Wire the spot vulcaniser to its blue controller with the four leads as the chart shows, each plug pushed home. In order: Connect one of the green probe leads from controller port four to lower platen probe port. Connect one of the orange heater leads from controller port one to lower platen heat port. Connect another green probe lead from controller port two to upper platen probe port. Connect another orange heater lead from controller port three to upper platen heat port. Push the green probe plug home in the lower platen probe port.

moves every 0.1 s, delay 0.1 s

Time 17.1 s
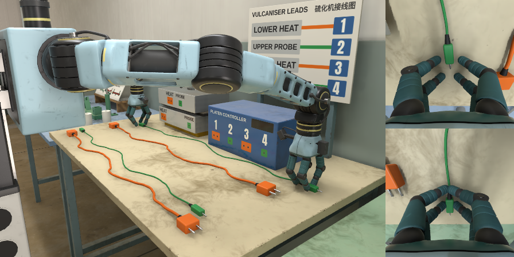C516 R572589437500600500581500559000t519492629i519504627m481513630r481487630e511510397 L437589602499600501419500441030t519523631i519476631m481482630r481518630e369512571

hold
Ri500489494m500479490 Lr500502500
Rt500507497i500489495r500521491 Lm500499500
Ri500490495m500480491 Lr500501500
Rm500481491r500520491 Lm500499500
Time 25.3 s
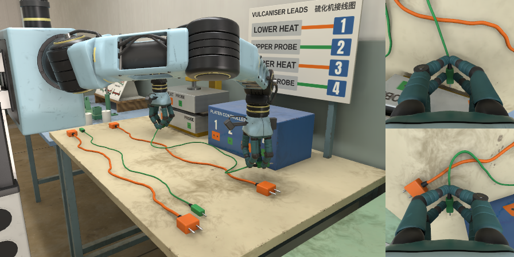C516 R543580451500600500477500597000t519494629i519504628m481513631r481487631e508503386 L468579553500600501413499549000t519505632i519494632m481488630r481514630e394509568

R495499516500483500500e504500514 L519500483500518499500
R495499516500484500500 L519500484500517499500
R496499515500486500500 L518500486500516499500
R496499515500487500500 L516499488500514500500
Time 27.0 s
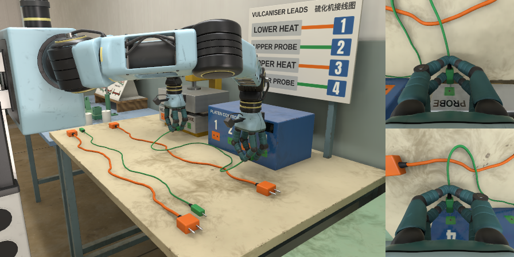C516 R540580463500600500442500581000t519494628i519504628m481513631r481487631e510503395 L483579543501600501441500581000t519504632i519494632m481488631r481513630e409510562

hold
hold
hold
hold
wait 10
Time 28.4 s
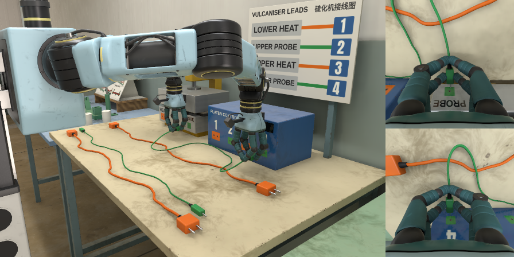C516 R540580463500600500442500581000t519494628i519504628m481513631r481487631e510503395 L483580543501600501441500581000t519504632i519494632m481488631r481513630e409510562

hold
hold
hold
hold
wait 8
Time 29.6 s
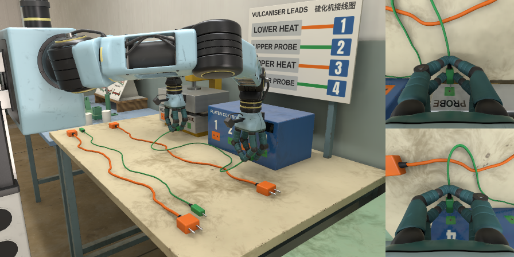C516 R540580463500600500442500581000t519494628i519504628m481513631r481487631e510503395 L483579543501600501441500581000t519504632i519494632m481488631r481513630e409510562

hold
hold
R500499502 L500499501e504497499
R502499503 L501498502500501500500
R503499504 L503498503
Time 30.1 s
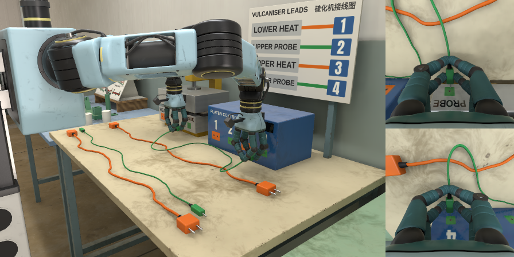C516 R540580463500600500442500581000t519494628i519504628m481513631r481487631e510503395 L483580543501600501441500581000t519504632i519494632m481488631r481513630e409510562

R504498505500501499500 L504498503500502500500
R503498505 L504499503500502500500
R502498505
R501499503
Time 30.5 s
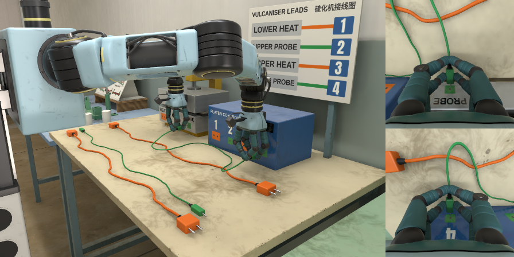C516 R541580464500600500442500582000t519494628i519504628m481513631r481487631e510504397 L484579544500600501442500582000t519504632i519494632m481488631r481513630e410510561

L500499501
hold
hold
R499499500
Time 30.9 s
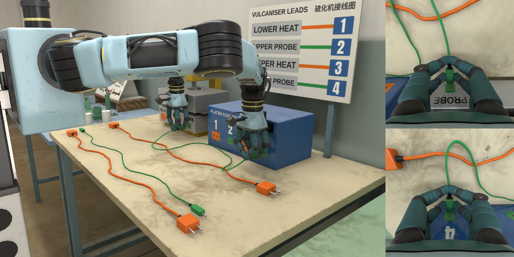C516 R542580465501600500443500582000t519494628i519504628m481513631r481487631e511504397 L484579544500600501443500582000t519504632i519494632m481488631r481513630e410510561

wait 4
L498499500
hold
Lt500477486
hold
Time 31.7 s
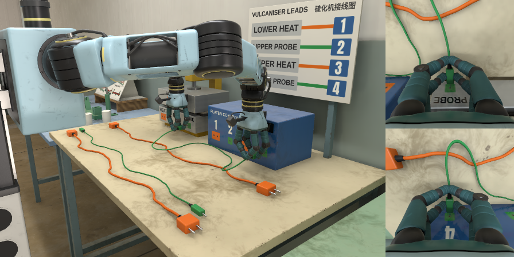C516 R542580465501600500443500582000t519494628i519504628m481513631r481487631e511504397 L484579544500600501443500582000t519504632i519494632m481488631r481513630e410510561

hold
hold
L499500500
hold
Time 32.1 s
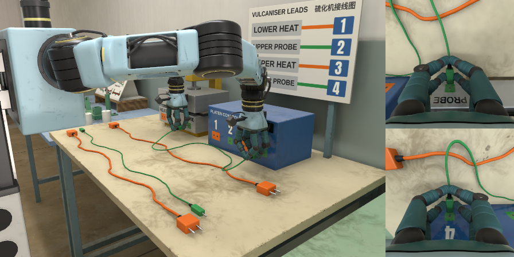C516 R542580465501600500443500582000t519494628i519504628m481513631r481487631e511504397 L484579544500600501443500582000t519504632i519494632m481488631r481513630e410510561

hold
hold
Lt500482490i500527484m500524488r500476488
Lt500487493i500518490m500516493r500484493
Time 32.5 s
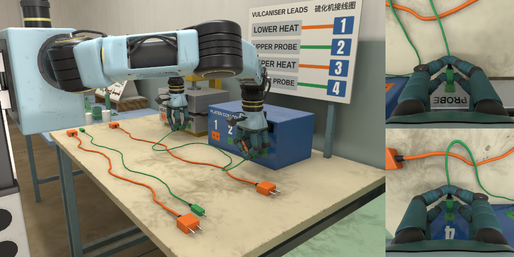C516 R542580465501600500443500582000t519494628i519504628m481513631r481487631e511504397 L484579544500600501443500582000t519504631i519494632m481488631r481514630e410510561

Lt500487494
Lm500516493
hold
hold
hold
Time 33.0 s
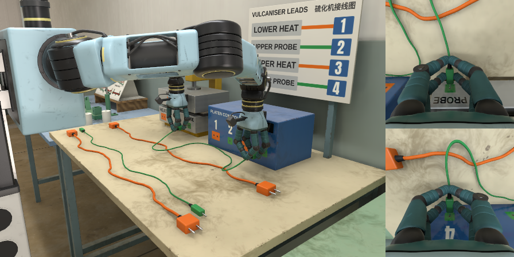C516 R542580465501600500443500582000t519494628i519504628m481513631r481487631e511504397 L484579544500600501443500582000t519504632i519493632m481487631r481514631e410510561

hold
hold
hold
hold
hold
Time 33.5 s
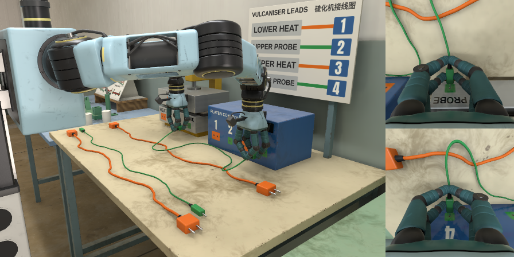C516 R542580465501600500443500582000t519494628i519504628m481513631r481487631e511504397 L484579544500600501443500582000t519504632i519493632m481487631r481514631e410510561

hold
hold
hold
hold
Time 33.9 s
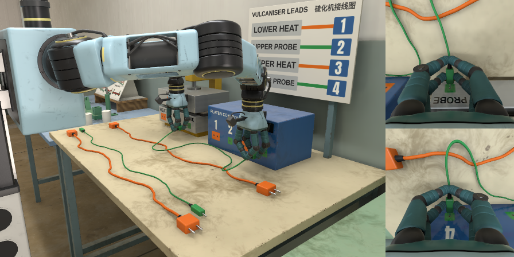C516 R542580465501600500443500582000t519494628i519504628m481513631r481487631e511504397 L484579544500600501443500582000t519504632i519493632m481487631r481514631e410510561

Lt500486493i500521489m500518492r500482493
Lt500488494i500519490m500516493r500484494
Lr500484493
hold
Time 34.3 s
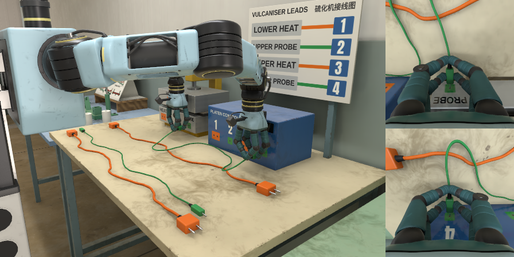C516 R542580465501600500443500582000t519494628i519504628m481513631r481487631e511504397 L484579544500600501443500582000t519504632i519493632m481487631r481514631e410510561

hold
R500500499
R501500499
R501500500
R501499501
R501499501
R502499501 Lt500486493i500521489m500518492r500482492
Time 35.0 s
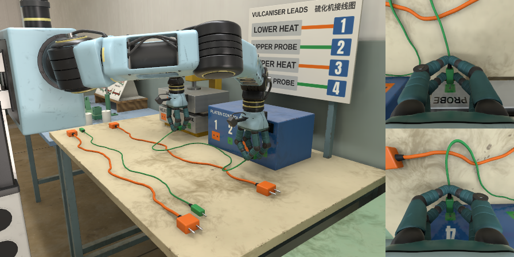C516 R543580465501600500443500582000t519494628i519504628m481513631r481487631e511504398 L484579544500600501443500582000t519504632i519493632m481487631r481514631e410510561

R502499501
Lt500488494i500519490m500516493r500484493
R501499501
R501500502
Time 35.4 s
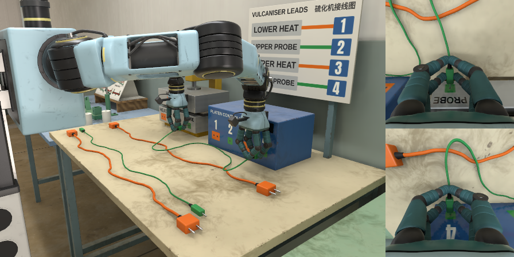C516 R543580466500600500443500582000t519494628i519504628m481513631r481487631e511504398 L484579544500600501443500582000t519504632i519493632m481487631r481514631e410510561

R502500502
R502500501
R503499501
R503499501
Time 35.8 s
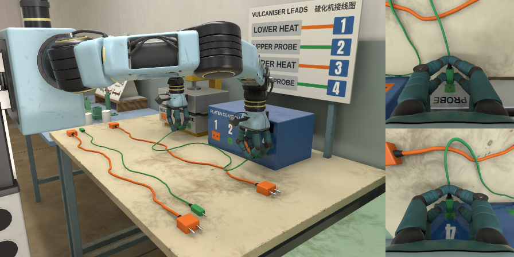C516 R544580466500600500443500582000t519494628i519504628m481513631r481487631e511504399 L484579544501600501443500582000t519504632i519493632m481487631r481514631e410510561

R503499502
hold
R502499502
R499499499
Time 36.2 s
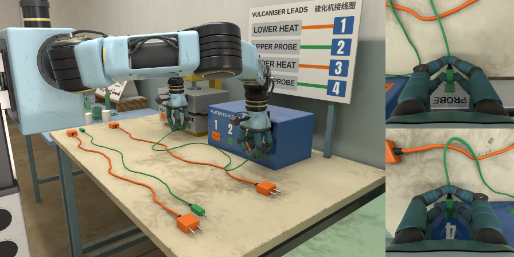C516 R545580467500600500442500582000t519494628i519504628m481513631r481487631e511504400 L484579544501600501443500582000t519504632i519493632m481487631r481514631e410510561

hold
hold
hold
hold
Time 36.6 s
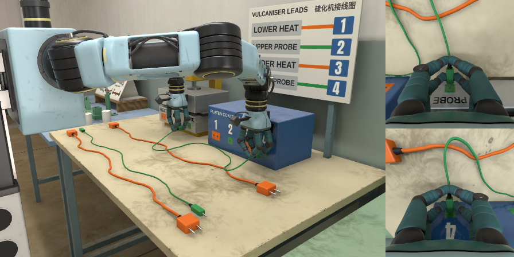C516 R545580467500600500442500582000t519494628i519504628m481513631r481487631e511504400 L484579544500600501443500582000t519504632i519493632m481487631r481514631e410510561

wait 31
R499499500
R499499501
R500499501
hold
R501499502
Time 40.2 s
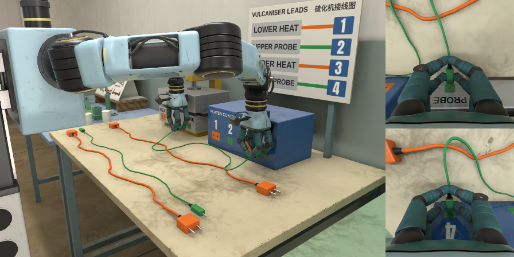C516 R545580467500600500443500582000t519494628i519504628m481513631r481487631e511504400 L484579544501600501443500582000t519504632i519493632m481487631r481514631e410510561

R501500502
R502500502
R502499502
R503499503
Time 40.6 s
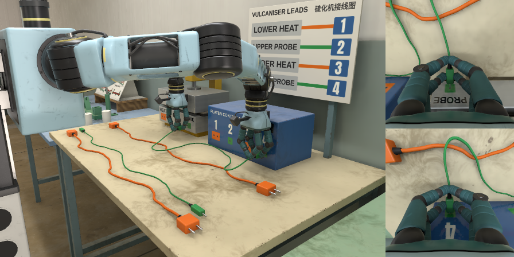C516 R545580467500600500443500582000t519494628i519504628m481513631r481487631e511505401 L484579544501600501443500582000t519504632i519493632m481487631r481514631e410510561

hold
hold
R503499503
hold
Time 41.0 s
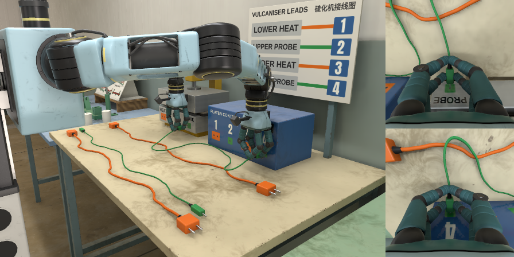C516 R545580467500600500443501582000t519494628i519504628m481513631r481487631e511505401 L484579544501600501443500582000t519504632i519493632m481487631r481514631e411510561

hold
hold
hold
hold
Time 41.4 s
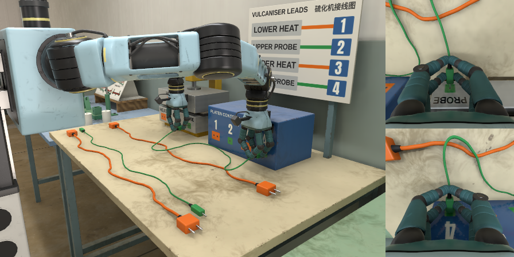C516 R545580467500600500443501582000t519494628i519504628m481513631r481487631e511505402 L484579544501600501443500582000t519504632i519493632m481487631r481514631e411510561

Lt500486493i500521489m500518492r500482492
Lt500484491i500524486m500521490r500479490
Lt500488494i500519490m500516493r500484493
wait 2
Lt500486493i500521489m500518492r500482492
Lt500484491i500524486m500521490r500479490
Lt500482490i500527484m500524488r500476488
Lt500486492i500522488m500519491r500481491
Lt500488494i500519490m500516493r500484493
L500501500
hold
L501501501t500487493i500521489m500518492r500482492
L501501501t500484492i500524486m500521490r500479490
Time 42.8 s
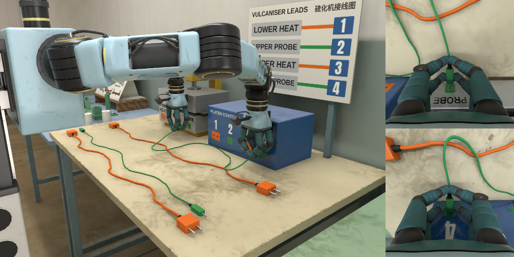C516 R546580467500600500443501582000t519494628i519504628m481513631r481487631e511505402 L484579544501600501443500582000t519504632i519493632m481487631r481514631e411510561

L502500502t500482490i500527484m500524488r500476488
L502500502t500488494i500519490m500516493r500484493
L502500502
L502500501
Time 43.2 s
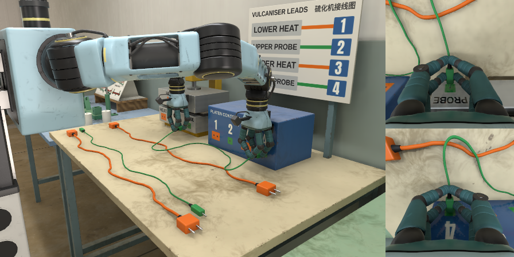C516 R546580467500600500443501582000t519494628i519504628m481513631r481487631e511505402 L485579545501600501443500582000t519503632i519493632m481487631r481514631e411510560

L502499502t500487493i500521489m500518492r500482492
L502499502t500484492i500524486m500521490r500479490
L502498503t500482490i500527484m500524488r500476488
L503498503t499488494i500519490m500516493r500484493
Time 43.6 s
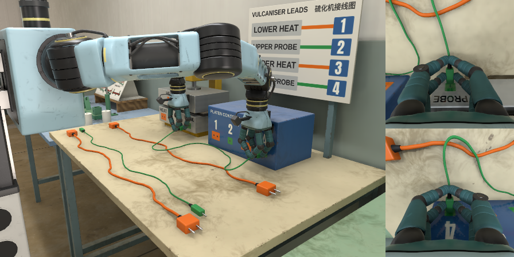C516 R546580467500600500443501582000t519494628i519504628m481513631r481487631e511505402 L486579545500600501443500582000t519503632i519493632m481487631r481514631e412510560

Lt499487493i500521489m500518492r500482492
L503498502t500485491i500524486m500521489r500479490
L503498502t500482490i500527484m500525487r500476488
R500500500500500500500 L499500500500500500500t500479487i500531479m500529483r500471484
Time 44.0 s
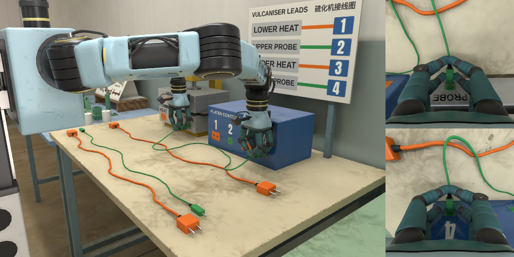C516 R546580467500600500443501582000t519494628i519504628m481513631r481487631e511505402 L486579545500600501443500582000t519503631i519493632m481487631r481514631e412510559

L498500500i500533478m500530482r500470483
L498500499
L498499499
hold
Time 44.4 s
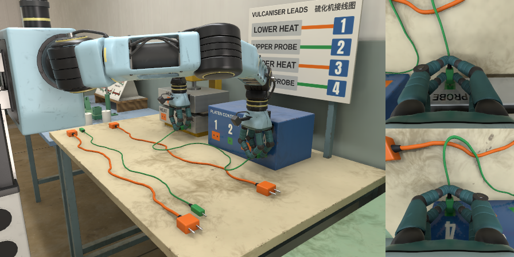C516 R546580467500600499443501582000t519494628i519504628m481513631r481487631e511505401 L487579546500600500443500582000t519503631i519493632m481487631r481513631e412510559

hold
Lt500477485i500535474m500533479r500468480
L499498499
L500498500
L501498500
L501498501
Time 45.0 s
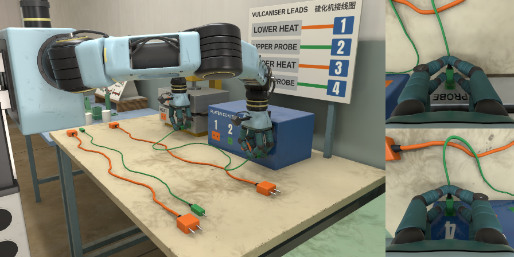C516 R546580467500600499443501582000t519494628i519504628m481513631r481487631e511505401 L487579546500600500443500582000t519503631i519493632m481487631r481513631e412510560

L502498502
hold
L502498503501500499500i500535475
L503498504
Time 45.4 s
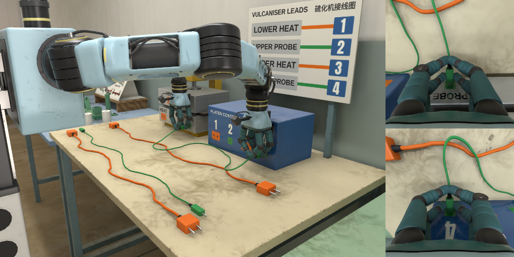C516 R546580467500600499443501582000t519494628i519504628m481513631r481487631e511505401 L487579546499600500443500582000t519503631i519493632m481487631r481513631e413510559

R500500501
L504498504
R501500502 L504498504
L504499504
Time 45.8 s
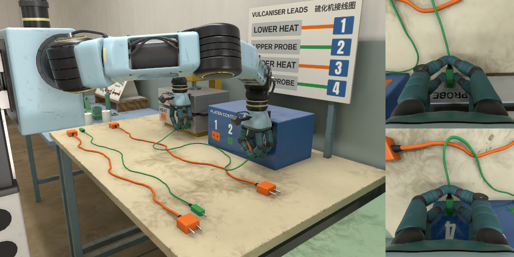C516 R546580467500600500443501582000t519494628i519504628m481513631r481487631e511505402 L487579546499600500444499583000t519503631i519493632m481487631r481513631e413511559

L505498504
R501500502 L505498505
L506498505
hold
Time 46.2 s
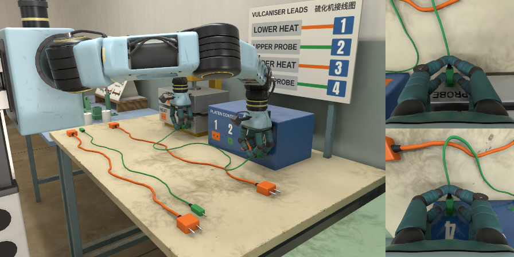C516 R546580467500600500443501582000t519494628i519504628m481513631r481487631e511505402 L488579547499600500444499583000t519503631i519493632m481487631r481513631e414511558

L503498503
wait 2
L502499502
R502500502 L501499501
L500500500
R503500503
